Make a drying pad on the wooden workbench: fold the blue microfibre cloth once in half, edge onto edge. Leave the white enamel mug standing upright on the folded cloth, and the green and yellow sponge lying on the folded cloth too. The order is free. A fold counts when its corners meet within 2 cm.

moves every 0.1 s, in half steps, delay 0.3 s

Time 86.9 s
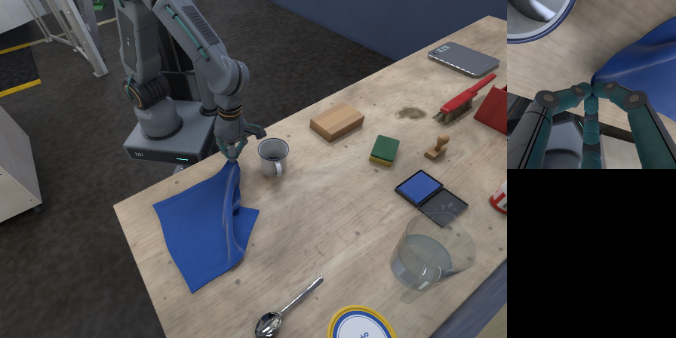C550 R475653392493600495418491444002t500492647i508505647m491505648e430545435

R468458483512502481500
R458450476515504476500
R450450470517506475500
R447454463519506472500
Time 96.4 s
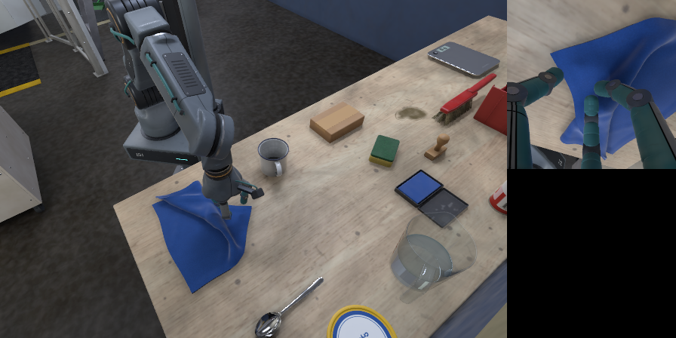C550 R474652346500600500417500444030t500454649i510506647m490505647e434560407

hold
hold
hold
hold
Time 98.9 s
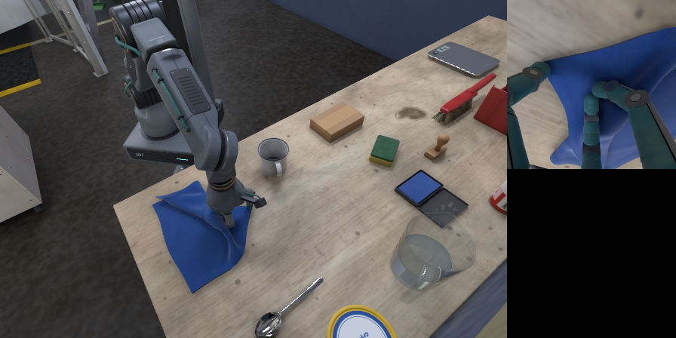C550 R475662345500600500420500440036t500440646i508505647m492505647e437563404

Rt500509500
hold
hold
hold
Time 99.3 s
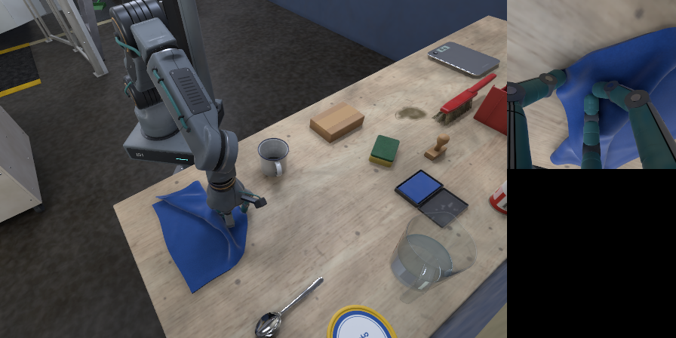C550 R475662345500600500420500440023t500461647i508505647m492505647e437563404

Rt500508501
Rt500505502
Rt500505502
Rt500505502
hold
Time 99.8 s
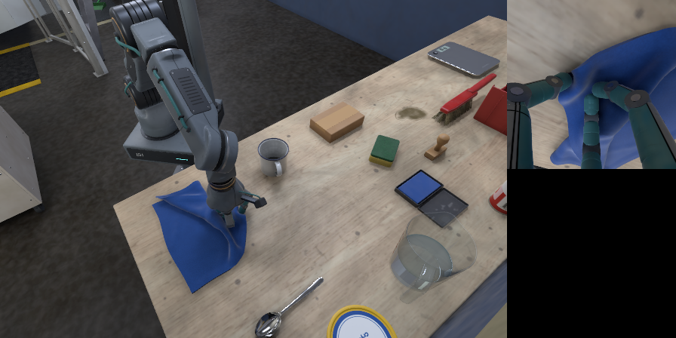C550 R475662345500600500420500440019t500467647i508505647m492505647e437563404

Rt500506501
Rt500508500
Rt500509499
Rt500510499
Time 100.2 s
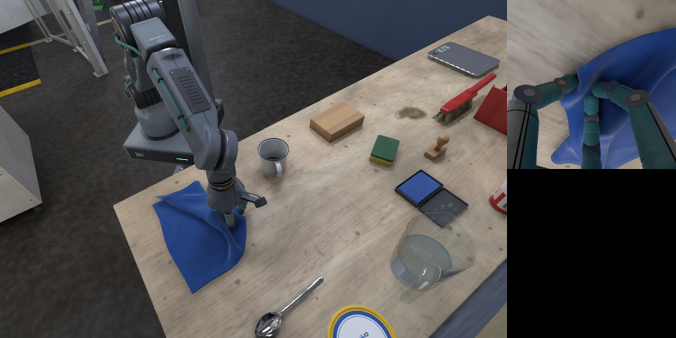C550 R475661345500600500420501440015t500473649i508505647m492505647e437563404

Rt500510498
Rt500510498
hold
hold
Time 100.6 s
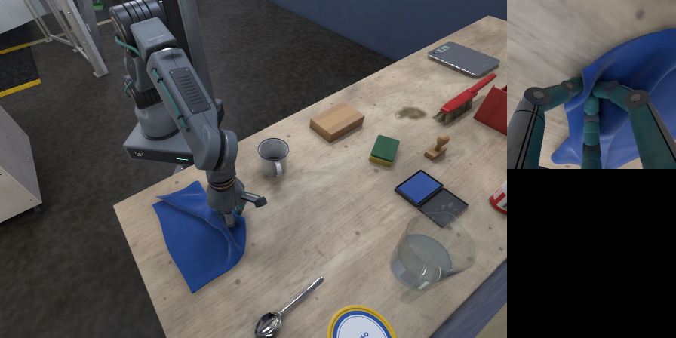C550 R475662345501600500420501440009t500482649i508505647m492505647e436563404

hold
Ri496496500m504496500
R496502500
R496500500i496496500m504496500
Ri494495499m506495499
Ri494495499m502497499
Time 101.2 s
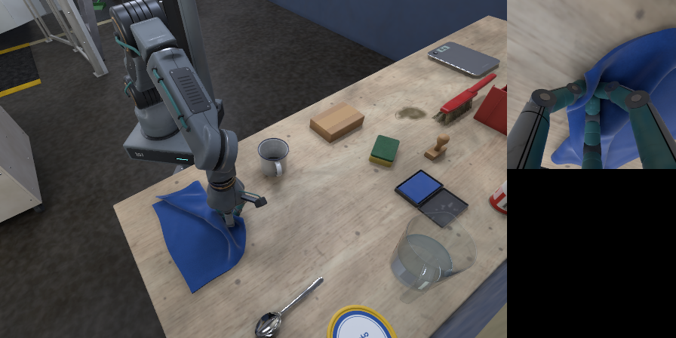C550 R475662345500600500420500440006t500486649i508506647m492506647e437563404

Rt500515493i488492492m511492492
Rt500524487i479486483m521486483
Rt500530482i472482474m528482475
R497500501t500529483i473482476m527482477
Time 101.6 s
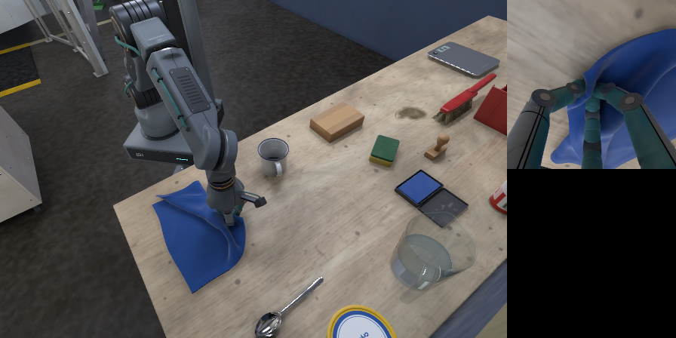C550 R475661345500600500420500440003t500485650i506505649m495505649e436563404

Rm527482477
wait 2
R498496499501498498500
R498488499504496493500
R497478496508494488500
R495468493513492484500
R493464487517492480500
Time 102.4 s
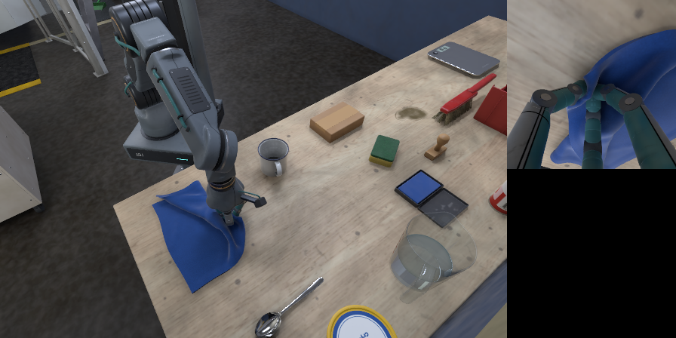C550 R475661345500600501420501440000t500488649i504505648m496505647e436563404

R492464485519490476500
R490466479523488474500
R489466478523486474500
R485468477524488472500
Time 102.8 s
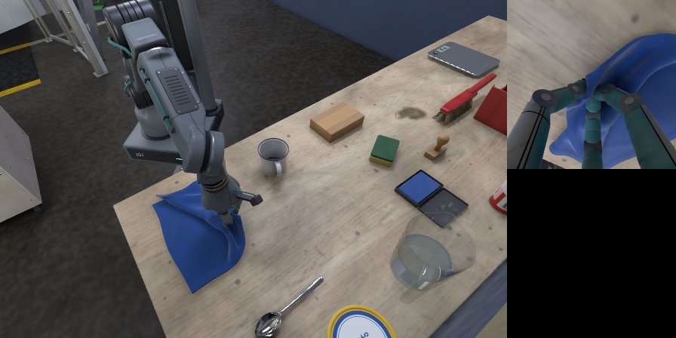C550 R475657344509599508423512437000t500488649i504505647m496505647e434563403

R483470476524488472500
R481474472524490472500
R481474467525492473500
R476476463525494473500
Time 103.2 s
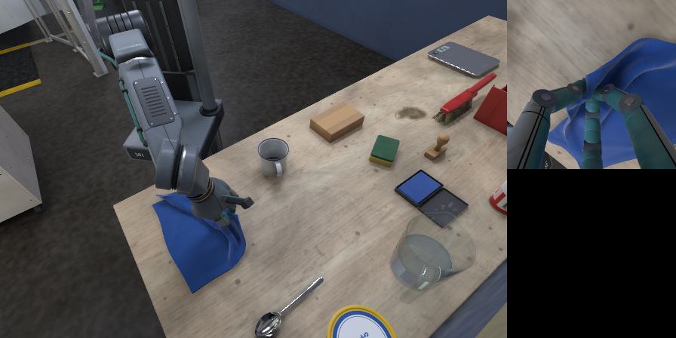C550 R474652341520596519430528435000t500487649i503504647m496505647e430566397

R472478458527496474500
R468484457526498475500
R467492456526500475500
R467500456524506476500
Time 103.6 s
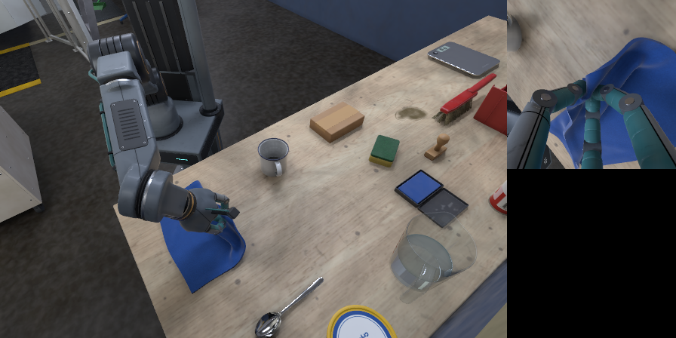C550 R471648336534587535440549437000t500487649i503504647m496504647e425574388

R467508456520512479500
R467514456517520480500
R469520455516522481500
R471524456514524482500
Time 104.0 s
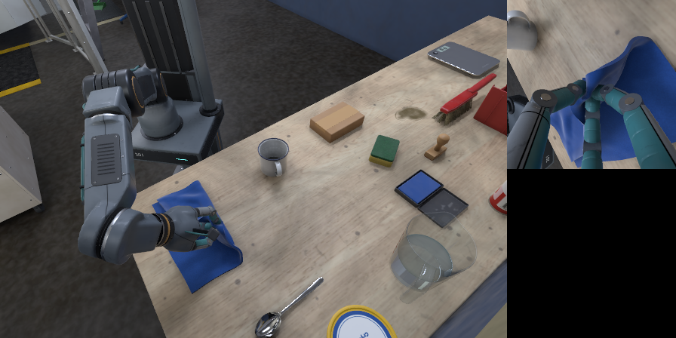C550 R467646329545576546447565446000t500487649i503504647m496504647e421587377

R472528458513522484500
R476528465510520485500
R478532468509518487500
R483530476507514490500
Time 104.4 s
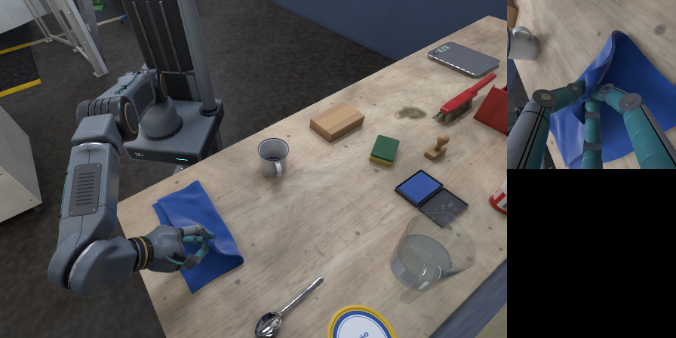C550 R463649322557568547448573456000t500487649i504504647m496504647e415597370

R489526483506512492500
R494516490
hold
R498502499499502497500
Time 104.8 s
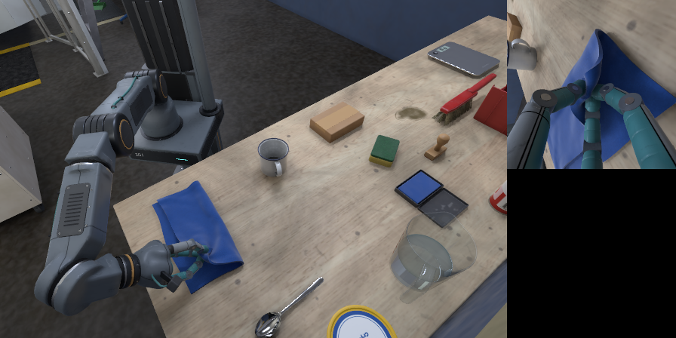C550 R460654316567560544449580467000t500487649i504503647m497504647e410605367

hold
hold
hold
R497500501
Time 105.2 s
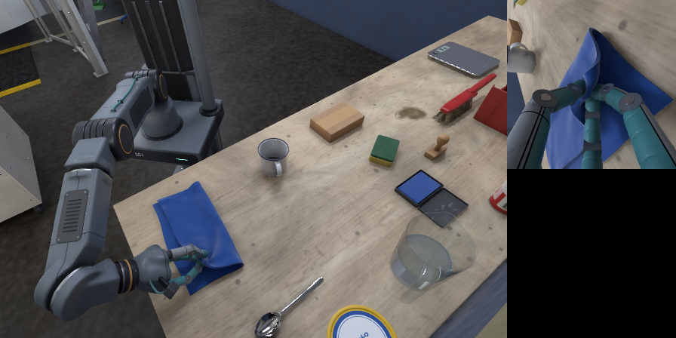C550 R459656315569559543450581469000t500487649i504503647m497504647e409608366

R496502498
R495506497
R495506497
R496504498
hold
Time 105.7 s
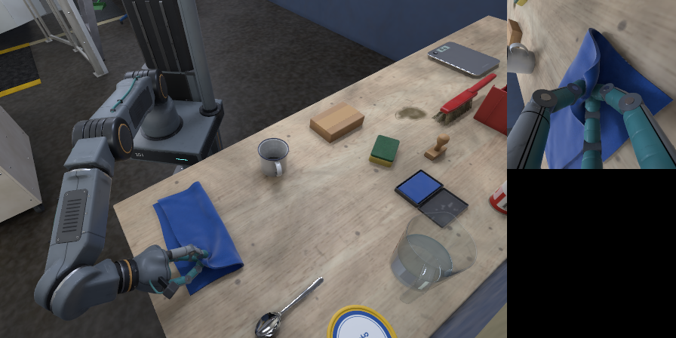C550 R459656315569559542450581469000t500487649i504503647m497504647e409608366

hold
hold
hold
hold
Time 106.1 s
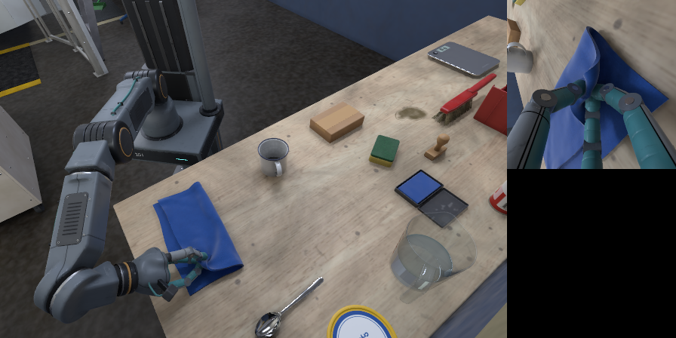C550 R459658314569559542450581469000t500487649i504503647m497504647e408610365

hold
R500498504
hold
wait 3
Rt500525485i477486481m522485481
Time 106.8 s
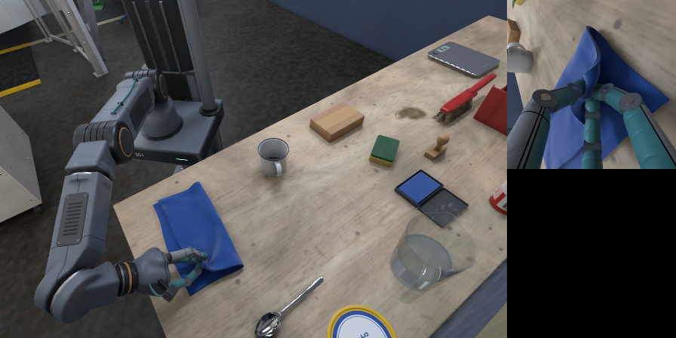C550 R459658314569559542450581469000t500487649i504503647m497504647e408610365

Rt500507493i496496493m504496493
Rt500487497i517509499m482509499
Rt500482498i525513500m474513501
Rt500478499i528515501m472514502
Rt500487500i517509501m483509501
Rt500496500i506503500m494503500
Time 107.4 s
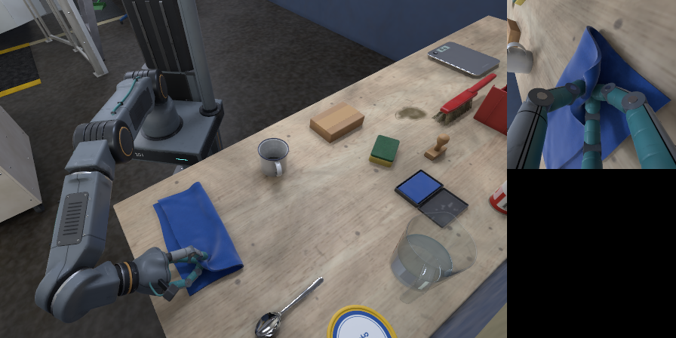C550 R459658314569559542450581469004t500484647i506504645m495505644e408609365

hold
Rt500503499i496498499m504498499
Rt500507498i490495497m510494497
Rt500510497i487493496m514492496
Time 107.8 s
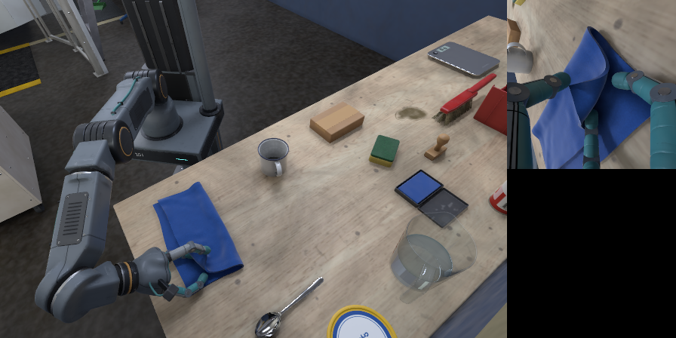C550 R459658314569559542450581469054t500465646i530517646m470517646e408609365

Rt500507499i491495498m509495498
Rt500503500i497498500m503498500
Rt500500501
Rt500483503i502501502m499501502
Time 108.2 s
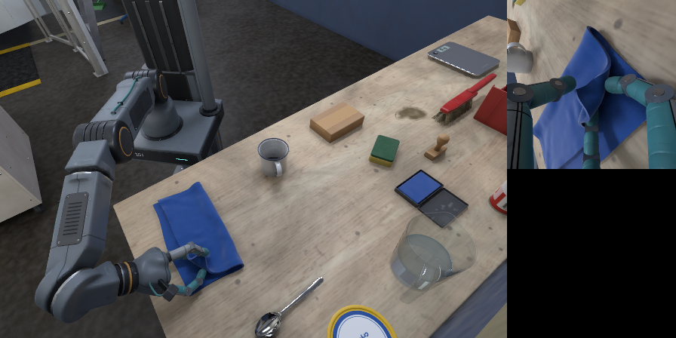C550 R459658314569559542450581469033t500473644i520512643m480511644e408609365

Rt500480503
Rt500482502
Rt500484499
Rt500489499
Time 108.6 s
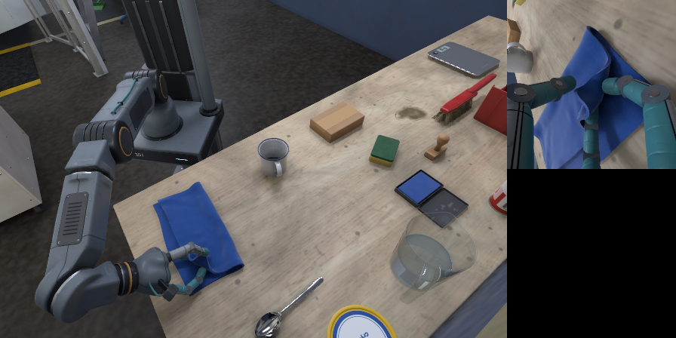C550 R459658314569559542450581469033t500471646i519511644m481511644e408609365

hold
hold
hold
hold
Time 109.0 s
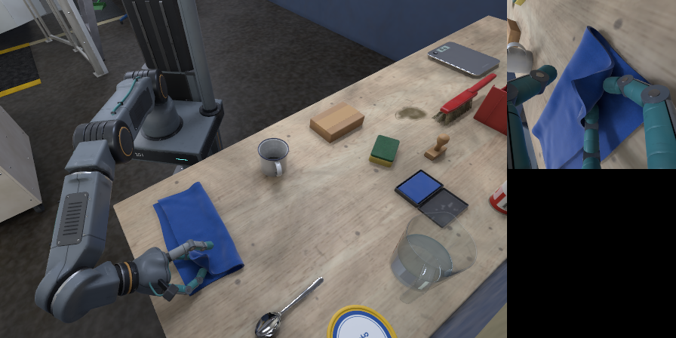C550 R459658314569559542450581469049t500448647i521512645m480512645e408609365

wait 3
R499496502499500502500
R499496502497500505500
R499496502494500508500
R497496501488500514500
R497496501484500519500
R494496499479502523500
R493496496475502526500
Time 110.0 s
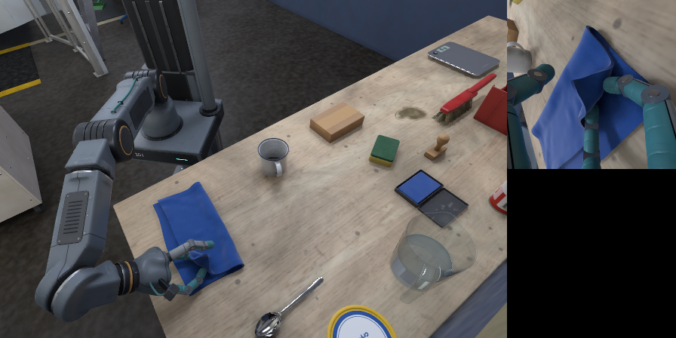C550 R459658314568561542449580468051t500446647i521512645m481512645e409608366

R492496494475502527500
R491496491474500529500
R490496488472502528500
R488496485471502530500
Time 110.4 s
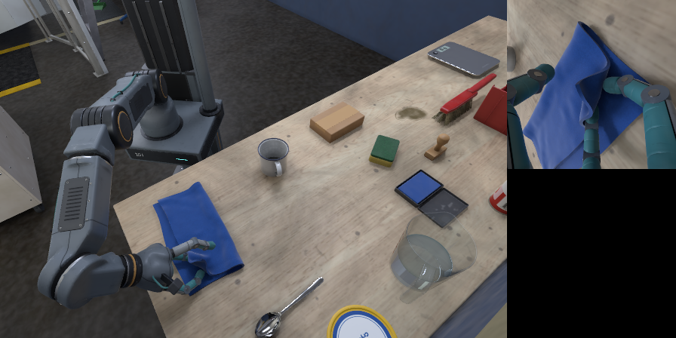C550 R458658313561571535440570461051t500446647i521512645m481512645e411600369

R486496479470504527500
R480496474470504527500
R473498470470504527500
R467496467471504525500
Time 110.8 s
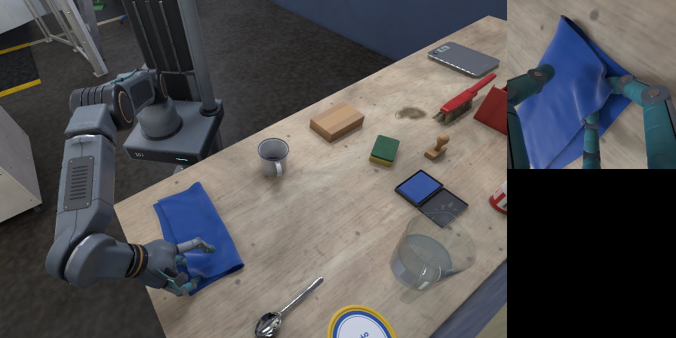C550 R456658311549584523430553452051t500446647i521512645m481512645e414591373

R467494465471504521500
R464492461473506517500
R464488461472506515500
R464484465475506514500
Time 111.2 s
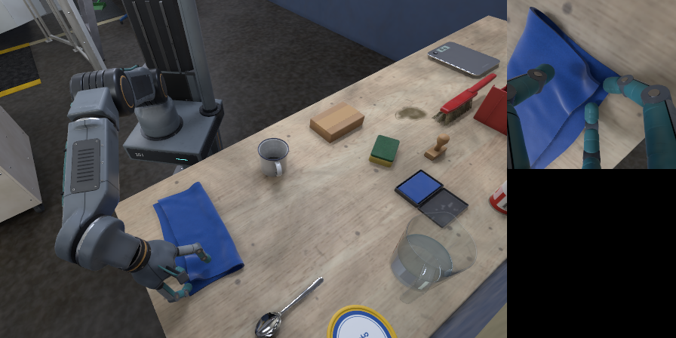C550 R452659306536593507423534446051t500446647i521512645m481512645e416585377

R469478477478504511500
R473472491486502509500
R478462500492502507500
R478458502495502504500
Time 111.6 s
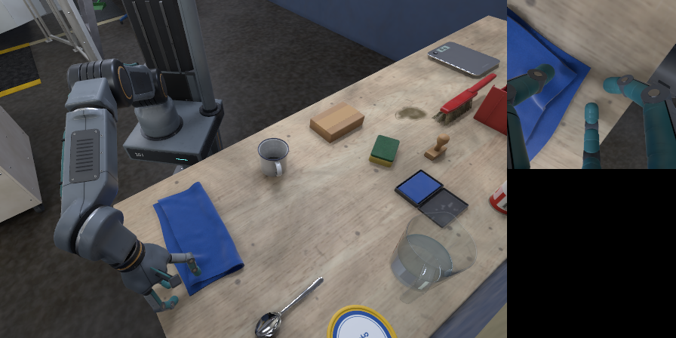C550 R447658300528596494419521445051t500446647i521512645m481512645e415581380

R485458503495502504500
R488466505
R495476506
hold
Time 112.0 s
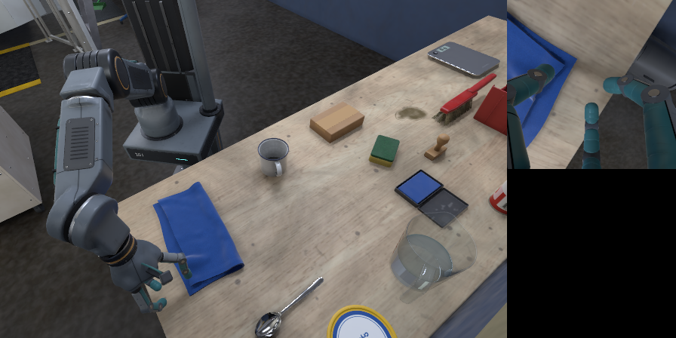C550 R443653297523596486417512445051t500446647i521512645m481512645e414577382

hold
hold
hold
R502498513503500499500t500502500i524514501m474515501
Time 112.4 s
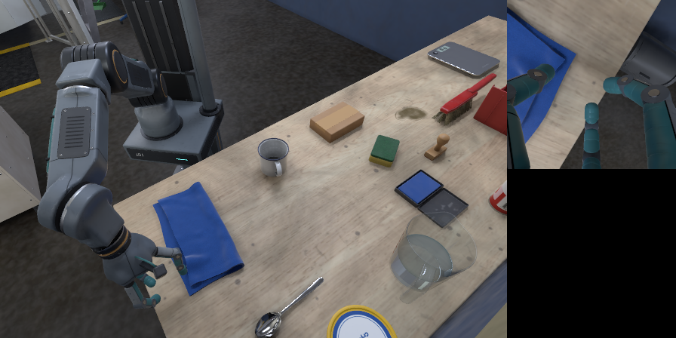C550 R441649298522596485417510445051t500446647i521512645m481512645e414575384

R509498527505500498500t500490500i535520501m464520501
R514498546510500498500t500477500i541524501m457524501
R521498560512500499500t500473500i530517500m469517500
R522496575514498498500t500484500i520512499m480512499
R524496584517498498500t500493500
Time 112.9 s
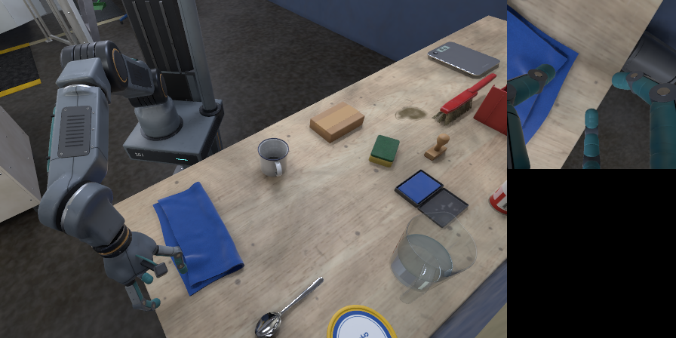C550 R442648299522597486417511445078t500445647i537522647m463522648e414574385

R526496585518498496500t500496499
R526498581520500497500t500497499
R524502576520500497500t500499500
R524502571520500497500t500501500
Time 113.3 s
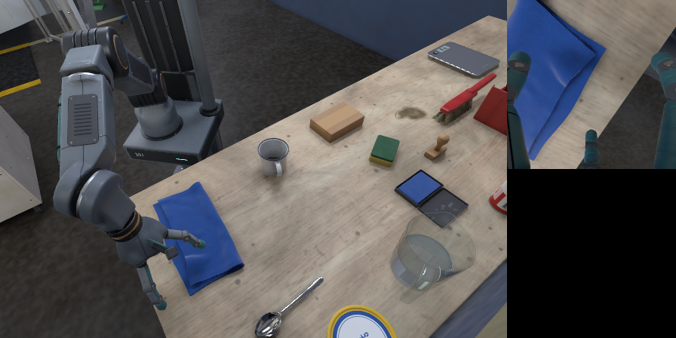C550 R445648308523597491417514446142t500420647i568540647m431540647e415569389

R521502567520500497500
R520498565520500497500
R516498560520500497500
R513502557517498498500
